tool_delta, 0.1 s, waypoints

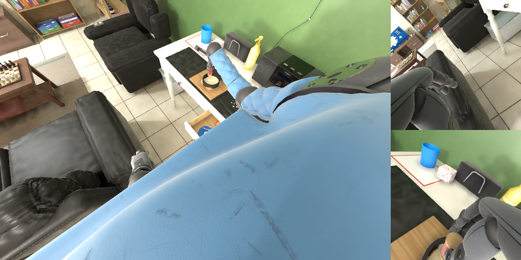R 95 564 708, -19 97 13, 55 0 83, 21, tips 16 25 124, 25 64 125, 6 63 124, -14 43 56. L -200 591 117, 0 100 0, 60 0 -80, 96, tips 17 13 122, 29 -106 123, 6 -107 125, -18 -107 121. Camera 1453, 0 90 44, 100 0 0

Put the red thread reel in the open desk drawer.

R502500492500499499485t502515497i499490497m500497499r500500500 L500500499500500500500
